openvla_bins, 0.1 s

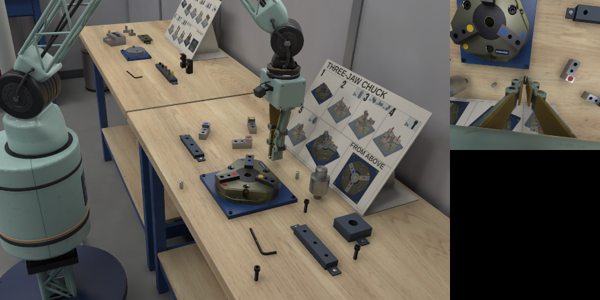R 149 4 1353, -3 87 49, -37 -47 80, 8. Base. Camera 717, 3 -87 -50

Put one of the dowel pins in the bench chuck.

128 126 130 129 116 121 0 128 128 128
